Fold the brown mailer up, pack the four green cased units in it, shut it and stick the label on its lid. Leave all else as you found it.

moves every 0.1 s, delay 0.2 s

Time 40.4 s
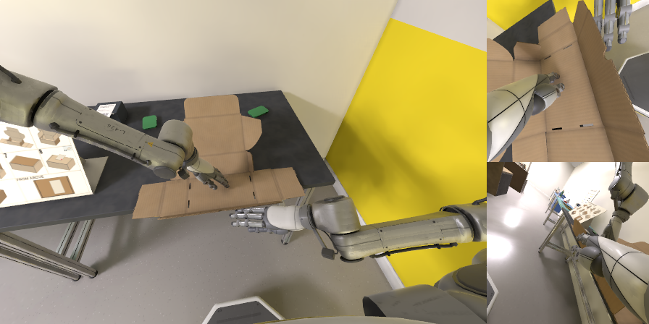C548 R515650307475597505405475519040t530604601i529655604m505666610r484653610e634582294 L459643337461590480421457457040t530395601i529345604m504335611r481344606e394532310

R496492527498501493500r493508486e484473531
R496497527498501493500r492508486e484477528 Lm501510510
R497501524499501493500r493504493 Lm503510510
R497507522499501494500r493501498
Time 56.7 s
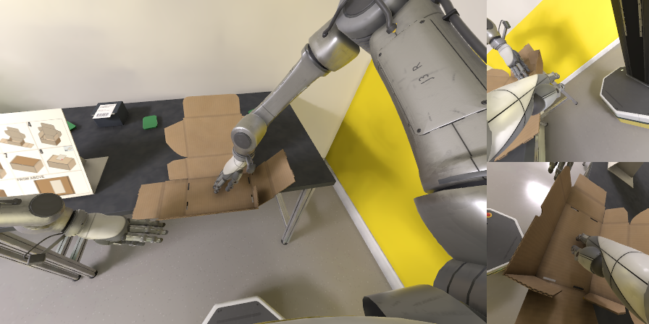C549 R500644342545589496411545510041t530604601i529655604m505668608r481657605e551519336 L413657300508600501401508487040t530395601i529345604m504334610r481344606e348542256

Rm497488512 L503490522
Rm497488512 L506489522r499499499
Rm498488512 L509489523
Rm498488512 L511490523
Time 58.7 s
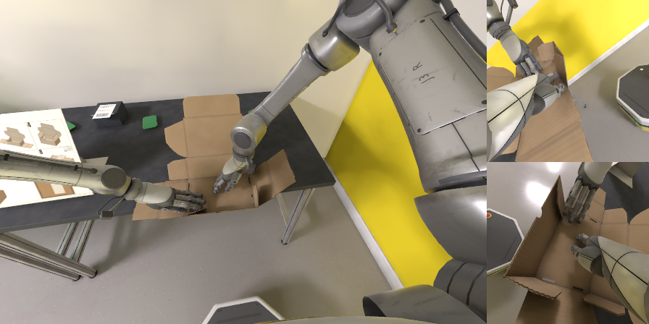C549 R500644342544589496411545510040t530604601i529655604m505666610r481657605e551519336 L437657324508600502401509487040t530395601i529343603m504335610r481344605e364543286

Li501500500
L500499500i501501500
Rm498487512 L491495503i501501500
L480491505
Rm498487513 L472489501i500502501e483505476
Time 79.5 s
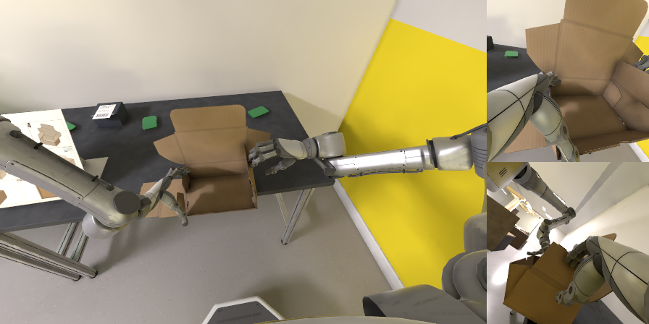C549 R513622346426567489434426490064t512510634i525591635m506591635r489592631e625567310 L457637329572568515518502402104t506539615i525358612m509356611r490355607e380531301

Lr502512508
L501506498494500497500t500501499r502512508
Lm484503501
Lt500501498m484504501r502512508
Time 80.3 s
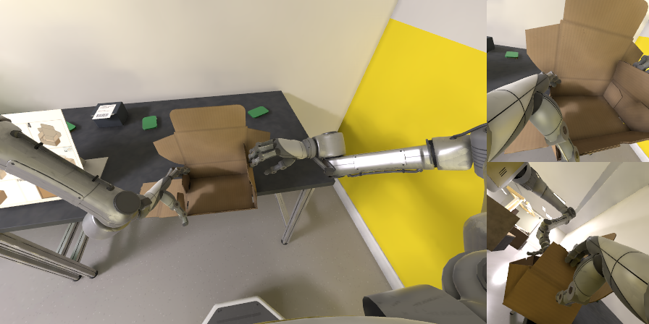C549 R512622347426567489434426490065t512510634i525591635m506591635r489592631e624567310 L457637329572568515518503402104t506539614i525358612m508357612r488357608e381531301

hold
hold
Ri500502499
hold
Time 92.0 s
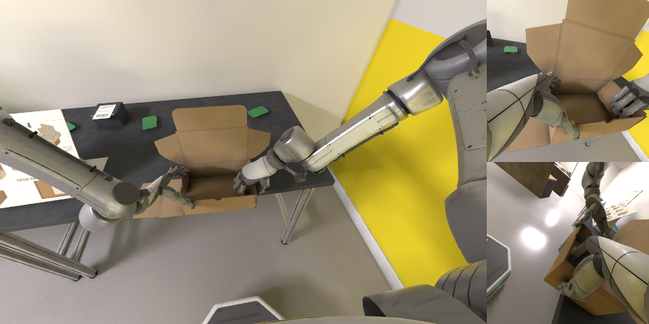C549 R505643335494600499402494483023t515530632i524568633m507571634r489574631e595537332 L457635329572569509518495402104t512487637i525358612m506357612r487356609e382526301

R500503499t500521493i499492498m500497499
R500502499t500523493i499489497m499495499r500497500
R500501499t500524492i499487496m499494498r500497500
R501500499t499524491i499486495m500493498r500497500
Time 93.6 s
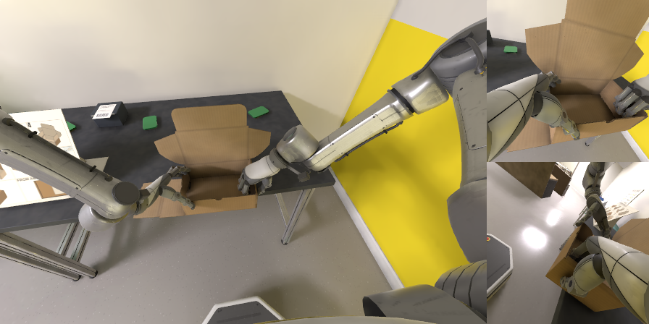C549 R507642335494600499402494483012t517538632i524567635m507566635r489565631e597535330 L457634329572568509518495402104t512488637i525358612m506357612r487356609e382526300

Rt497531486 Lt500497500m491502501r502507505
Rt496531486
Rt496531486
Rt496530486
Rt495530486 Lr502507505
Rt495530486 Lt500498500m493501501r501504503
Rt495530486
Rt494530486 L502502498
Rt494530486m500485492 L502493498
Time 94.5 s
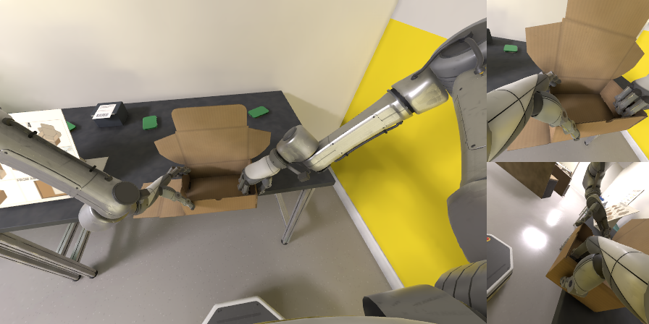C549 R507642335494600498402494483012t517538632i524567635m506566635r489565631e597535330 L457635329573568509518494402104t512489637i525358612m508356611r487356608e382526300

Rt493530486 L502485499
R501499499501500500500t493530486 L501480498498501499500t500499500m496500500r502502501
Rt493530486i498479491 L500479499500503500500t500499500r502501501
Rt493531486 L499481499502505502500m501500500
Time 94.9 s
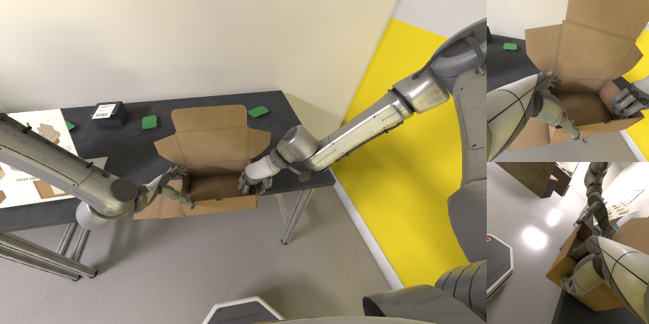C549 R508642335494600498402494483011t517538632i524566635m508565634r489564631e597535329 L458632328573568507518490402104t512487637i525358612m505358612r485358610e382522298

R500499500t493531486 L498485501504509504500
Rt493531486 L498488502506513506500
R500500502500498500500t493531486 L498491502508515507500
R501500504500496500500t493531486 L498493502509517508500
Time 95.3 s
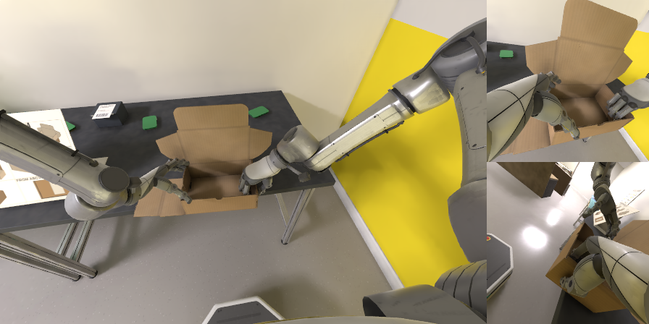C549 R508642335495600499402494483011t517538632i524566635m508565634r489563631e597535330 L457624328572570503510494401104t512486637i525358612m503357612r487359611e382514294

R501500507500495500500t493531486r500497499 L497494502510519509500
R501501508500495500500t493531486 L496494502510520509500
R500501506500496500500t493531486 L497494502510520509500
Rt493531486 L498494502510519509500e493498491
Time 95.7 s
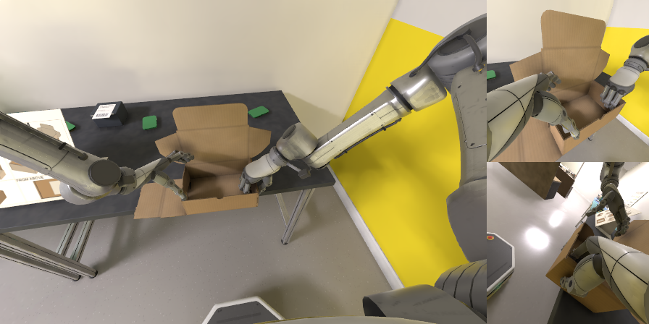C549 R508643337495600498403495477011t517538632i524566635m508565634r489563631e594534331 L455621329561579495481508402104t512486637i525358612m503357612r487359611e381508290

Rt493531486 L498494502511519509500e488502489
Rt493531486m498486492 L497493502511519509500e488503490
Rt493531486i498480491 L497493501510519509500e487505490
Rt493531486 L498494501510520509500e487508491
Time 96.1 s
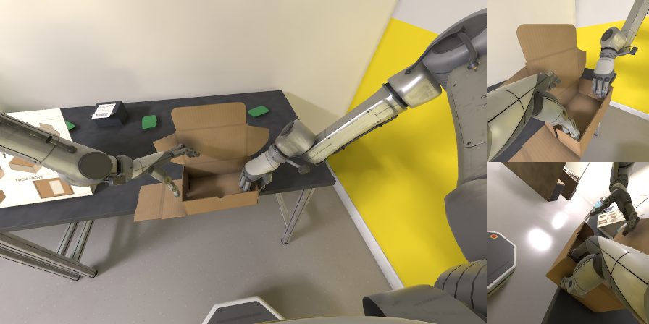C549 R508643339495600498403495475011t517538632i524566635m508565634r489563631e593533331 L454619330549587491456516412104t512486637i525358612m503357612r487359611e379507287

Rt493531486 L498495501510519509500e488508492
Rt493531486 L498495501510519509500
Rt493531486 L498494501510519509500
Rt493531486 L498494500510520509500
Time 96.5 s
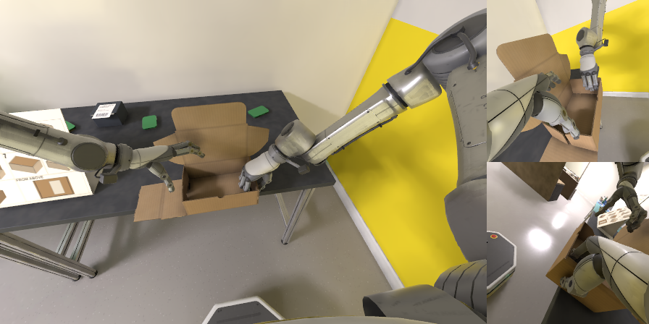C549 R508643339495600498403495475011t517538632i525565635m508564634r489563631e594533331 L452618331534594493430520431104t512486637i525358612m503357612r487359611e374508283

Rt493531486m498485492 L499494500510520509500
Rt493531486 L498495500510519509500
Rt493531486 L498496500508515507500
Rt493531486 L500497499505508503500
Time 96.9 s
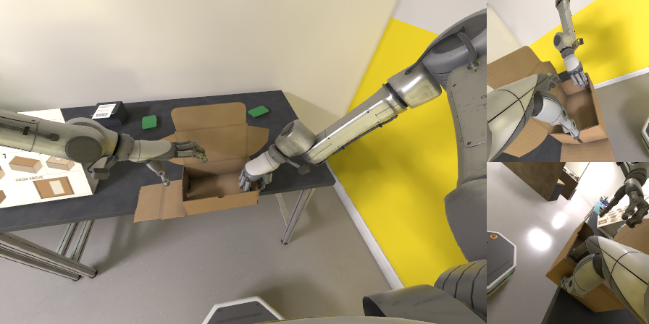C549 R508643339495600498403495475011t517538632i525565635m507564634r489563631e593533331 L450616332520598499411517458104t512486637i525358612m503357612r487359611e368514279

Rt493531486
Rt493531486 L501500498500500500500
Rt493531486 L501500498
Rt493531486i497481492
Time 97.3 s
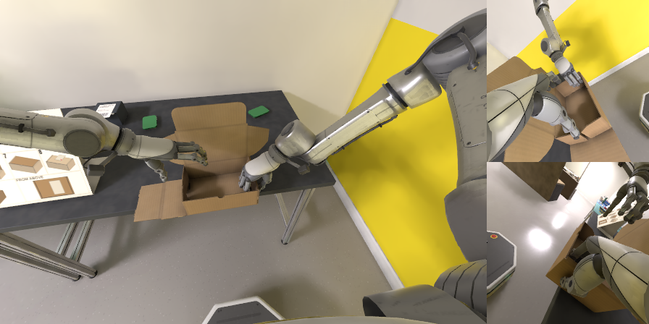C549 R508643339495600498403495475011t517538632i525565635m506564634r489563631e594533331 L450615333513599505405514472104t512486637i525358612m503357612r487359611e365518277

Rt493531486
R501499499t493531486 L502499497
R502499499t493531485i499480491m500485491
Rt493531485
Rt493531486
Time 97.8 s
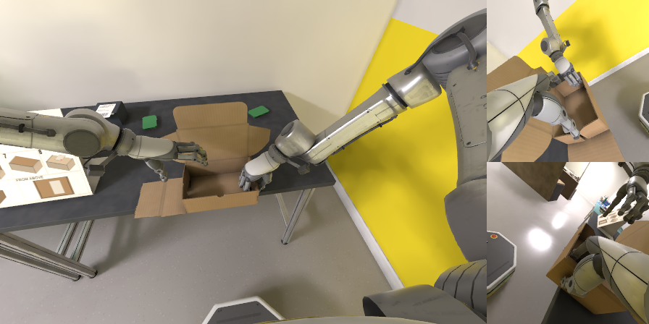C549 R508643339495600498403495475011t517538632i523566635m506564634r489563631e594533331 L450615332513599504405514472104t512486637i525358612m503357612r487359611e365518277

Rt493531486i497482493
Rt493531486m498486492
Rt493531486 Lt501491501i500498499m500498500
Rt493531486 Lt506466498i502495498m500492502r499497500
Rt493531486 Lt512434484i503490495m501481498r497492498
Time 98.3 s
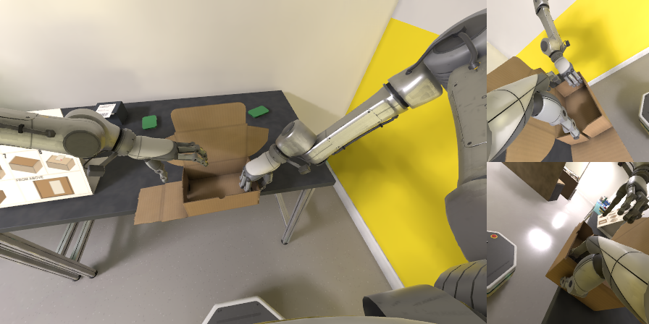C549 R509643339495600498403495475010t517538632i526565635m507564634r489563631e594533331 L450615332513599504405514472104t512486637i525358612m503357612r487359611e365518277

Rt493531485i496482492m499485491 Lt514429473i504490494m501482499r496491498
Rt493531485 Lt512444468i502494496m501485494r495489495
Rt493531486 Lt507470477i501497498m501496499
Rt493531486i497481492 Lt503486487m501500501
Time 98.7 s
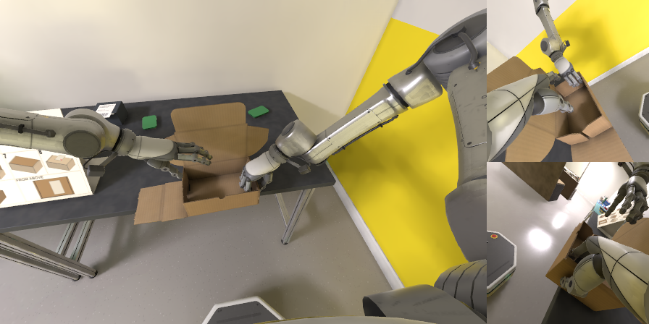C549 R509643339495600498403495475010t517538632i526565635m506564633r489563631e594533331 L450615332513599504405514472068t523427626i528348606m504339611r484351609e365518277

Rt493531486 Lm500501502
Rt493531486 L503501499
Rt493531486i499480491 L514509507501500497500
Rt493531486m500486492r501499500 L523516513502500495500t500499499
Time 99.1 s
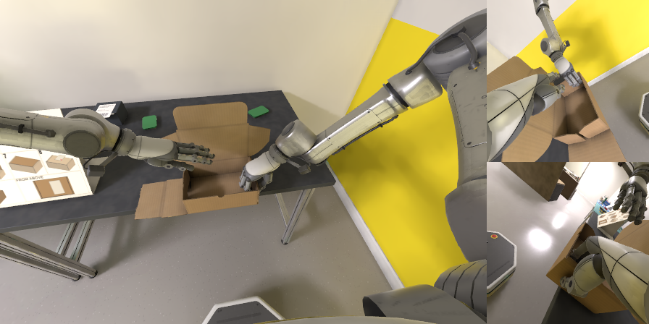C549 R509643339495600498403495475010t517538632i523565635m506563633r489562630e594533331 L450615332513599504405514472041t530396602i529345604m505334610r481344605e365518278

R500500499t493531486 L517513509501500496500
Rt493531486i497481492 L507504502
Rt493531485i497482492
Rt493531486
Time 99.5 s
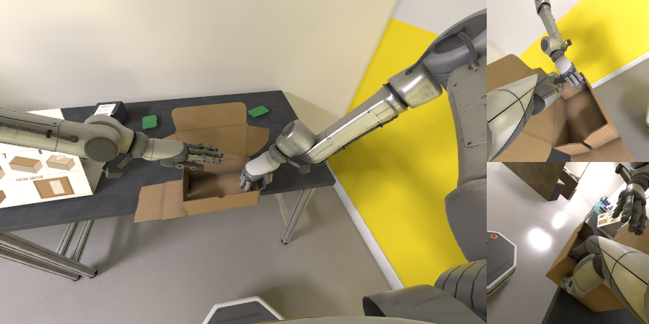C549 R508643339495600498403495475010t517538632i526565635m507563633r490563631e594533331 L456619336518598505406519472040t530395601i529345604m504334610r481344605e368521284

Rt493531486
Rt493531486
Rt493531486r500497499 L504502501
Rt493531486 L518512509501500496500
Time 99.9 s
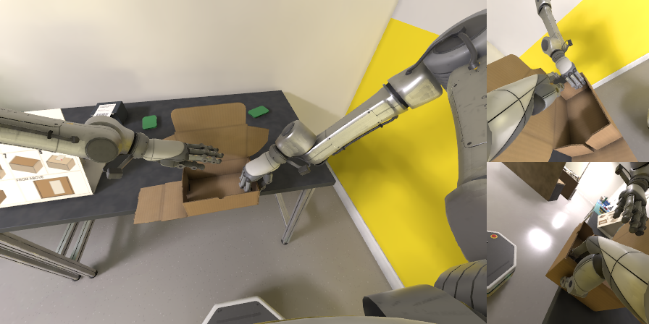C549 R508643339495600498403495475010t517538632i526564635m507563633r490563631e594533331 L456619336518598506406519472039t531395601i529345604m504334610r481344605e368522284

Rt493531486m499487493 L532523519502500492500
Rt493531486 L536528521503500491500
Rt493531486 L534526519503500492500
Rt493531486 L530523513503500493500
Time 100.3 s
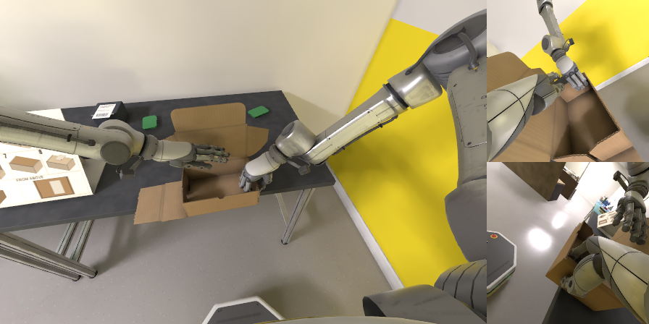C549 R508643339495600498403495475010t517538632i526564635m507563633r490563631e594533331 L465626342525597507407526472039t531395601i529345604m504334610r481344605e374531294

Rt493531486 L526521509503499494500
Rt493531486 L525521507503499495500
Rt493531486 L524520505502500495500e514530514
Rt493531486 L515513502e505526506
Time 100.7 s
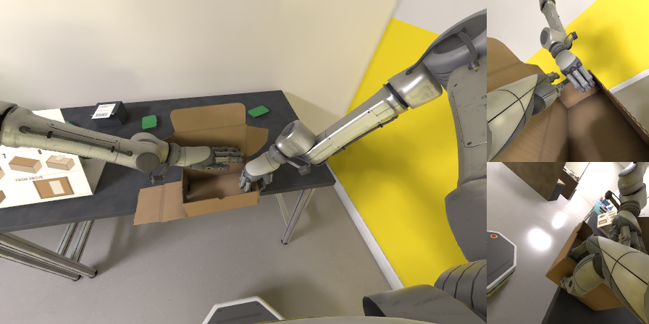C549 R508643338495600498403495475010t517538632i526564635m508563633r490563631e594533331 L476634347533594509410534473039t530395601i529345604m504334610r481344605e380539301

Rt493531486 L505504500e500514501
Rt493531486 Le498505499
Rt493531486
Rt493531486
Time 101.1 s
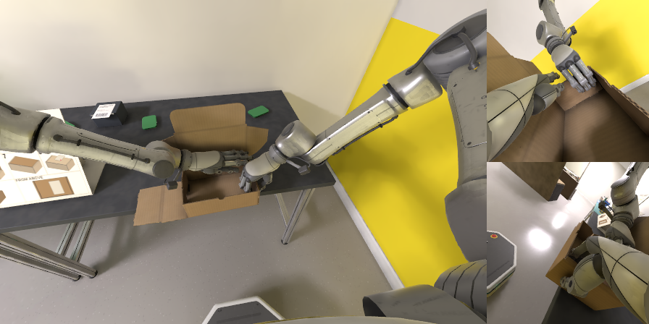C549 R508643338495600498403495475010t517538632i526564635m508563633r490563631e594533331 L482640350537592510412539474039t530395601i529345604m504334610r481344605e384546305

Rt493531486i496482492 L501500498
Rt493531486
Rt493531486
Rt493531486 L500499498
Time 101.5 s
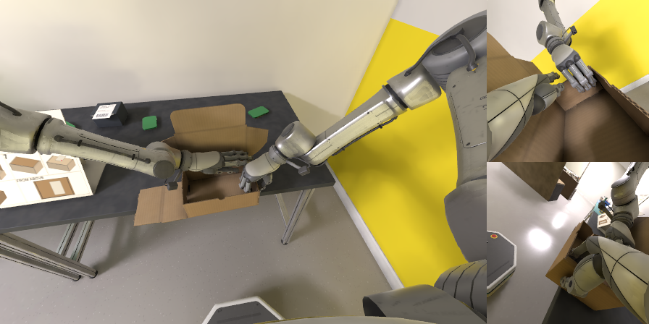C549 R508643338495600498403495475010t517538632i526564635m508563633r490563631e594534331 L482641350537592511412539474039t530395601i529345604m504334610r481344605e384547305

Rt493531486
Rt493531486
Rt493531486
Rt493531486
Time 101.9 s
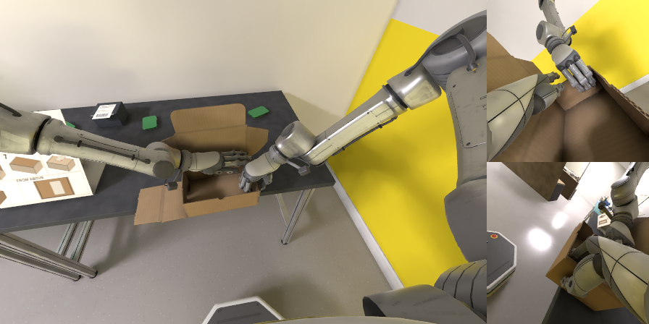C549 R508643338495600498403495475010t517538632i525564635m508563633r490563631e594534331 L482641350537592511412539474039t530395601i529345604m504334610r481344605e384547305

Rt491524490i498486494m498489494r500498500 L501503497
Rt491518493i498490496m499491496r500499500 L502511496
Rt492515495i499492497m499493497r499499500 L502517496501499500500
Rt493512496i499493497m500494497 L502517497
Rt493511497i499493498m499495498 L501514498
Rt494510497i499494498 L500515498
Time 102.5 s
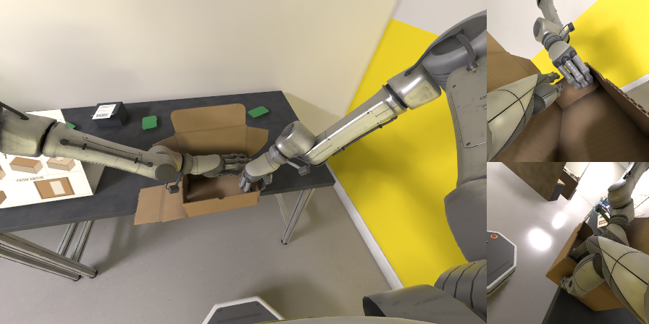C549 R508643338495600498403495475011t517537632i525565635m507564634r490563631e594534331 L483645349537592511412539473039t530395601i529345604m504334610r481344605e386549306

Rt494509497i499495498m500496498 L499517498m500503504
Rt495509497 L500519498m500504506e497524497
Rt495509498i499496499m500497499 L499520499i501505506m501506508e502521500
Rt495509497i500497499 L499521499i501506507m501510514e505516502
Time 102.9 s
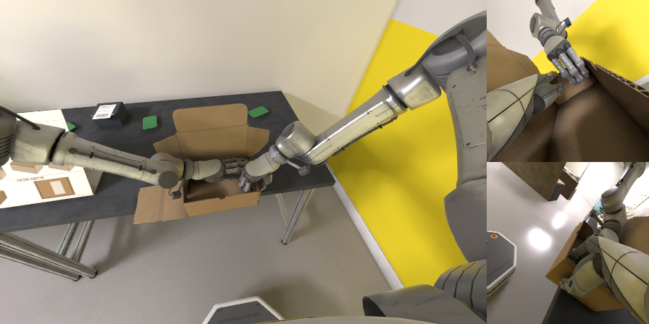C549 R508643339495600498403495475012t516536633i525564635m506564634r489563631e594534331 L483650349539591513413541474045t531395601i528340599m504327600r481344605e385556306

Rt495509498i500498500m500499500r500499500 L498522499m501512517e510508506
Rt495509497 L498522498i501507510m501515521e512504508
Rt495509498m500499500 L498521499496501507500i502509512m502516522e517496513
Rt495509497r500499500 Li502510513m502520526e519489516
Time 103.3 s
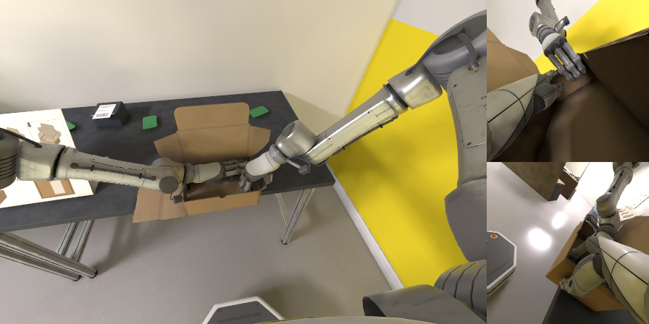C549 R509643339495600499403495475011t516535633i525563634m507563634r489562631e594534332 L483653350543589515415545474049t531395601i528338595m504323592r481344605e381566303

Rt501510498i499497499 Li503512515m503520526
Rt501510497 Li503513515m503523528
Rt501510497r500499500 Li504514516m503523527
Rt500509497 Li504515516m504523528
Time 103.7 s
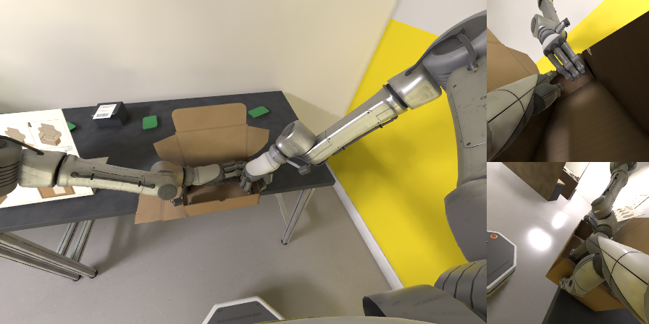C549 R509643339495600498403495475010t516536633i525563634m507562634r489561631e594534332 L484654350545588516416548474048t530395601i527339596m503323593r481344605e380568302

Rt500509497 Lm504524528
Rt500505499i500499500 Li504516518m504525529
Rt500501500i500501500r500501500 Li504517519m504526529
Rt500499500m500501500 Li505518519m504528530
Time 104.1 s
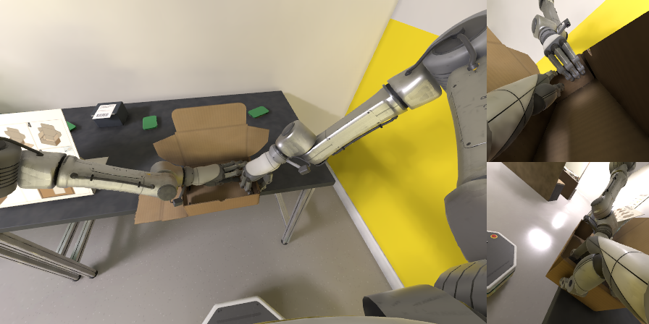C549 R509643339495600498403495475010t516536633i524562634m507562634r489561631e594534332 L484654350546587515417549473048t530395601i528339597m504324595r481344605e380569301

Ri500501500r500502500 Li505519519m504529531
Rt500500499i500501500m500502500 Li505520520m504530532
Rt500500499i500502500m500502500r500502500 Li505521520m504532533
Rt499496500i500506500m500506500r500505500 Li505521521m504533533
Rt499491501i500510501m500510501r500510500 Li505522521m504533533
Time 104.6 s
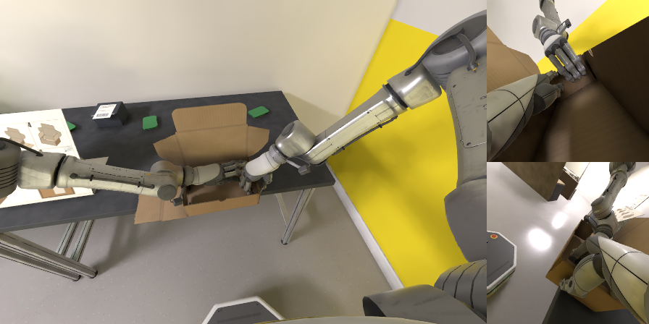C549 R508643339495600498403495475013t516534634i524564634m507563634r489562631e594534332 L484653350546587515417549473046t530395601i528341598m504325596r481344605e380569301

Rt498491501m500510501r500510500 Li505523521
Rt499495501i501506501r500509500 Li504524522
Rt500499500m500503501 Li504524522
Li504525522
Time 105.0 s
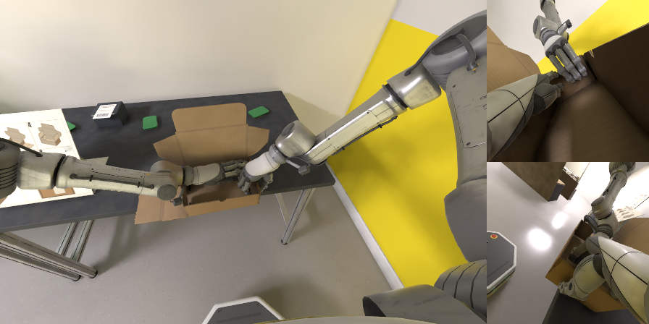C549 R508643339495600498403495475030t515526634i524573635m507573634r489571631e594534332 L484653350547587515417549473045t530395601i529342600m505326598r481344605e380569301

Ri500501500 Li504526523m503532531
hold
Li505527523
Li505527523
L497521500
L497519500i505528523
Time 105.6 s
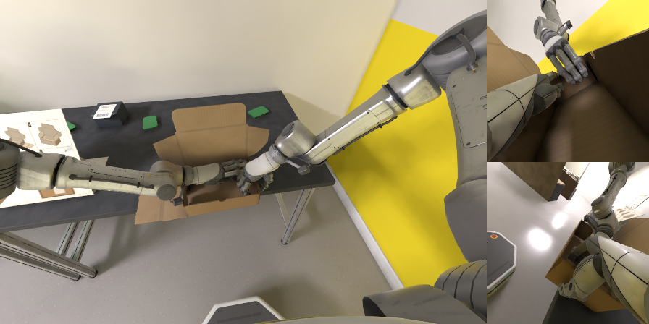C549 R508643339495600498403495475034t514526634i525576635m507576635r489576631e594534332 L484653350547587515417550473044t530395601i529343601m505327600r481344605e379569301

L497513501
L497503500
L497495500m502531528
L497490500m502531525
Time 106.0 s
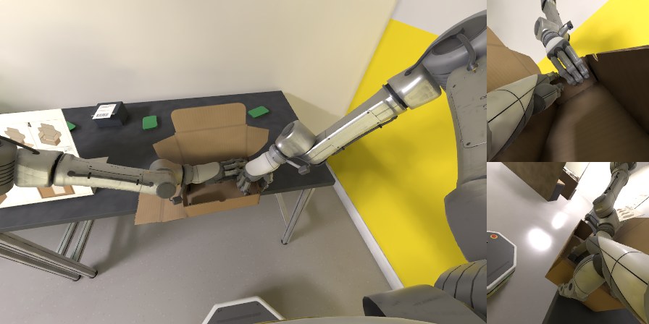C549 R508643339495600498403495475034t514526634i525576635m507576635r489576631e594534332 L484651350546587515417549473041t530395601i530346606m506330605r481344605e379568301

L498484499i502520514m501527521
L498479499i501516511m500525517
L498482499i501509505m499517510
L498490499i501497498m498505503
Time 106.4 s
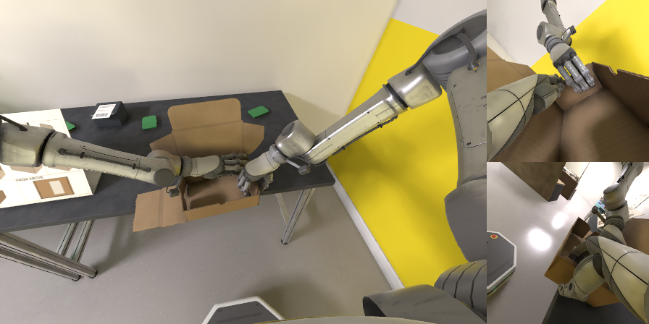C549 R508643339495600498403495475034t514526634i525576635m507576635r489576631e593534331 L483643349542590513414544473022t530395601i533365622m508350624r481344605e381554304

Li500484489m498497499
Li496481487m498492496
Li495485489m499485489
Li497490491m499483485
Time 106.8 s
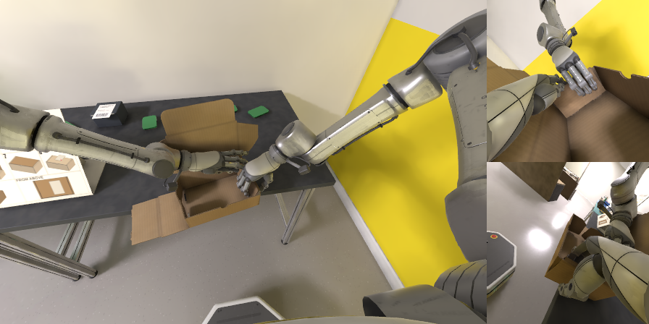C549 R508643338495600498403495475034t514526634i525576636m507576636r489577631e594533331 L483640349538592511412539473023t530395601i532357616m505355628r481344605e385545305

Rt500501500i500498500r500498500 L501498498i499494493m500484485
Rt501504500i500495500r500495500 L501490498
Ri500495500r500499500 L501482498i500498497
R500500498500499500500t501504500i500495500r500501500 L501480498
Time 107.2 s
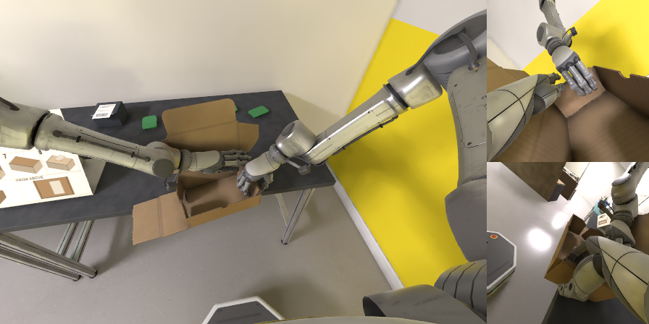C549 R508643338495600498403494475032t515527634i525574636m507576636r489575631e594533331 L483638349537592511412539473038t530395601i529346606m505336611r481344605e385543305

R500501498500497500500t500503501i500494500 L501484498
R499502497500494500500t500506499i499495499m500497499r500499500 L501491498
R499502497500493500500t502522493i498488496m500493498r500497499
R499502497500493500500t504535484i498482492m499489496r500495499
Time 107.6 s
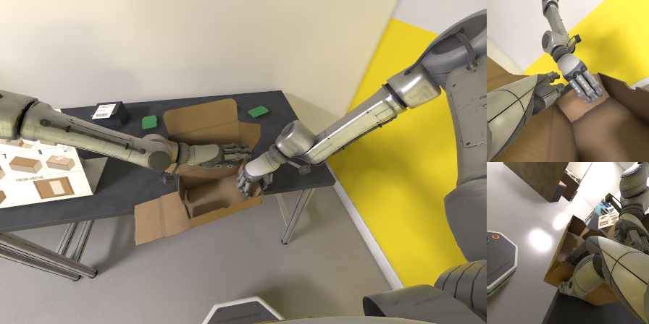C549 R508643338495600498404494472027t515529635i525569636m507576635r489576631e593534331 L483632349537592512412539473039t530395601i529345605m505335611r481344605e385538305

R499502497500493500500t504535484i498480492m499490497r500494499
R499501497500493500500t503531486i497477490m500491497
R500500498501495499500t502528488i497476491r500496499
R500500498t502528487i498475490r500497499
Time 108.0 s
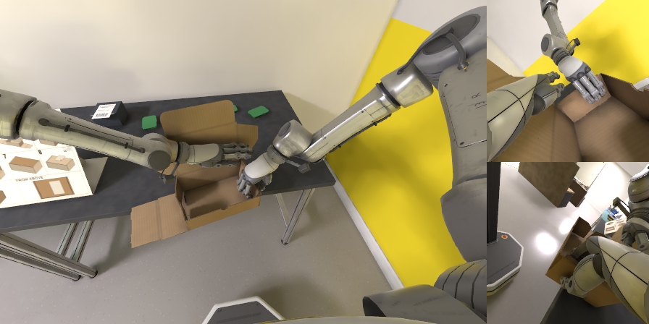C549 R508644337495600497408494462012t517540631i525568635m506568633r489570630e590534332 L483632349537592511412539473039t530395601i529345605m505335611r481344605e385537304

R500499498t501528487m499492497r500497500
R500498498t501529487i496475490m499492498
R500498499t501528487r500498500
R500498499t501529486m500492497r500497499
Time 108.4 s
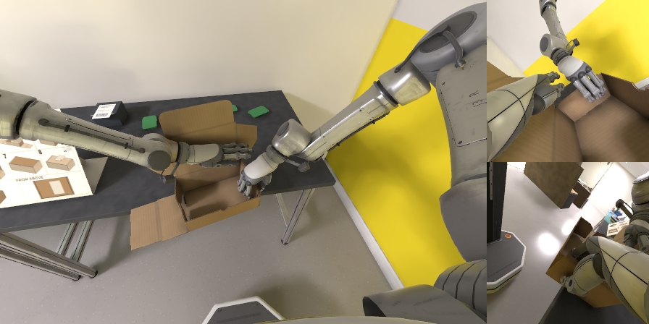C549 R508644337496600498409495460008t517541632i527565635m506566633r489566630e589533333 L483632349537592511412539473039t530395601i529345605m505335611r481344605e385537304

Rt501530486i503475489m500492497
Rt500530486i504474489r500498500
R500499499t500529486i502474489
Rt500529486i498477490m500492497r500498500
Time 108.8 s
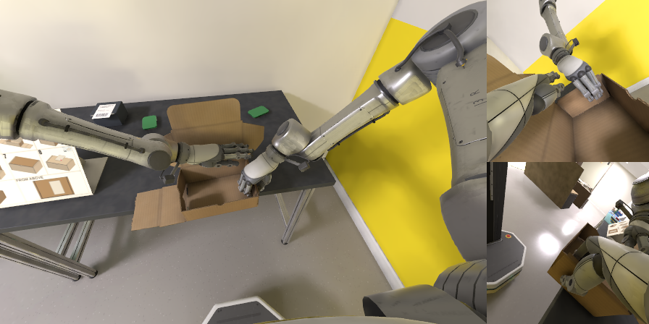C549 R508644337496600498409495459007t517542632i522565635m506564633r489563629e589532333 L483632349537592511412539473039t530395601i529345605m505335611r481344605e385537304

Rt499529486r500497499
Rt499529486
Rt499529486i503476489r500497499
Rt498529486i503475489r500499500
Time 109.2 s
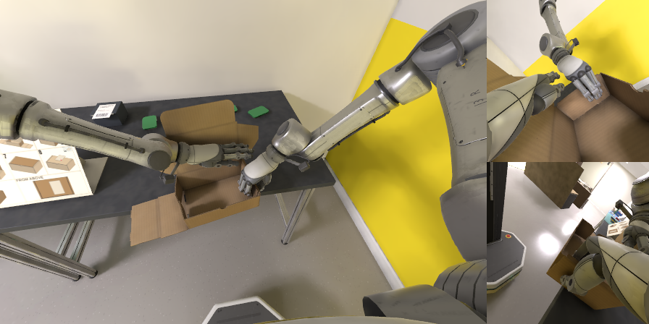C549 R508644337496600498409495459006t517541632i518564635m506563633r489562630e589532333 L483632349537592511412539473039t530395601i529345605m505335611r481344605e385537304

Rt498529486
Rt497529486i501476489r500499500
R500499499500502500500t497529486i497481492r500497499
R499499500500504500500t497529486i498481491
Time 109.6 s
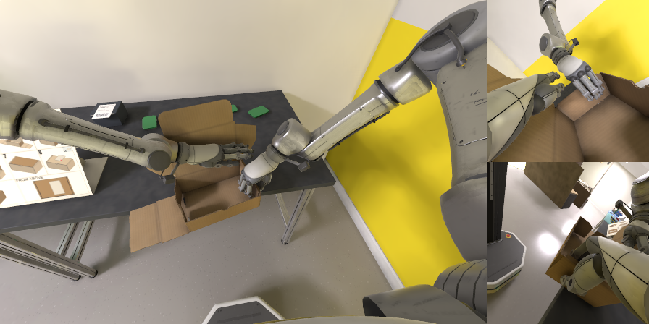C549 R508643337496600498409495459005t517541632i526562635m506563633r489563630e589532333 L483632349537592511412539473039t530395601i529345605m505335611r481344605e385537304

R498499500500506500500t497530485i500476489m500492496r500497499
R498499499500506500500t497530486i496479491m500491496
R498499499500505500500t497530486i496481492r500496499
R498499500500505500500t496530485i497481491
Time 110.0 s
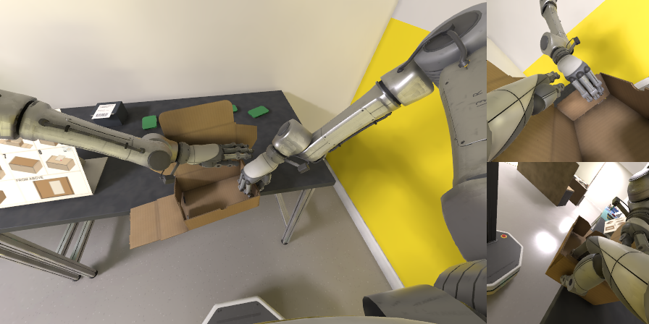C549 R508643337496600498406495465004t517542632i526561635m506562633r489563630e590533332 L483632349537592511412539473039t530395601i529345605m505335611r481344605e385537304

R498500500500506501500t496530486i499478490r500496499
R499500499500506501500t496529486r500496498
R500499499t495529486i500477490r500495498
Rt495529486i502475488r500497499
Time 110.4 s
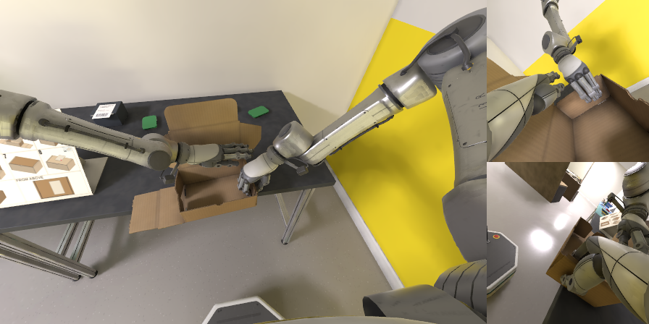C549 R507644337495600498404495473004t517542632i520562635m506562633r489561630e592534332 L483632349537592511412539473039t530395601i529345605m505335611r481344605e385537304

Rt495529486r500500501
Rt494529486i500476489
Rt494530486i498480491r500497499
Rt494530486i497482492r500495498
